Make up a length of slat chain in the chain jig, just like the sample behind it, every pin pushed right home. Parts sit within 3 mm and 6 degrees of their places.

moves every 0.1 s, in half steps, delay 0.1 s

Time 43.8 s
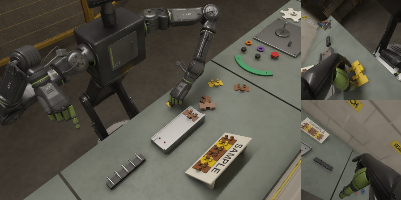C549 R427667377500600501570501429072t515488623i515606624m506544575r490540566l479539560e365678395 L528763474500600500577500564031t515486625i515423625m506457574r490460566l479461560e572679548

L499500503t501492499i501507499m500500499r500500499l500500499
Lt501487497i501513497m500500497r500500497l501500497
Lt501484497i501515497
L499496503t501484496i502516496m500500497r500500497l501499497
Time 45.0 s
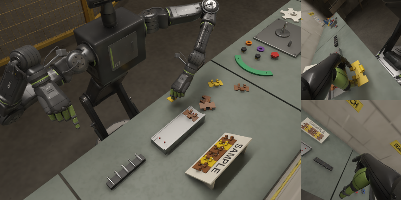C549 R427667378500600501570501429072t515488623i515606624m506544575r490540566l479539560e364678395 L529747471500600500567500574021t515479624i516429625m507457565r490459558l479460552e570673553

L512490465500444500500
L512498465500444500500
L512498465498444501500m500499499r500498499l500499499
L513498467498444501500
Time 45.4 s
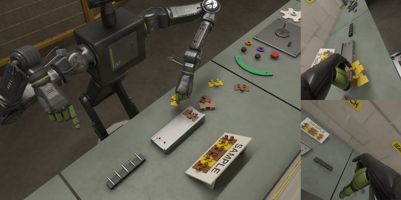C549 R427667377500600501570501429072t515488623i515606624m506544575r490540566l479539560e364678395 L531745463500600500532500595022t515479624i516429625m507456563r490458556l478459551e571672550

L513498467500444500500
L512498465500442500500
L512498465498442501500
L512498465498444501500
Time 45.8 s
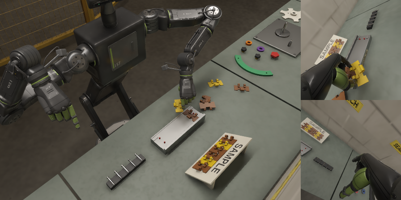C549 R427667377500600501570501429072t515488623i515606624m506544575r490540566l479539560e364678395 L534745455500600500490500599022t515479624i516429625m507455563r490457556l478458551e572677543

L513498467500444500500e503516432
L513498467500444500500e500512427
L513498467499446498500e497512426
L510504471499452498500e494518432
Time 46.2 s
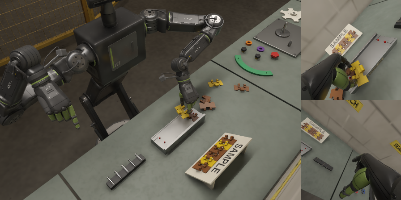C549 R427667377500600501570501429072t515488623i515606624m506544575r490540566l479539560e364678395 L537745447499600500451500587022t515479624i516429625m507455563r490457556l478458551e573681530

L507510479500460500500e493516445
L505516487500474500500
L503520496500486500500
L501512502
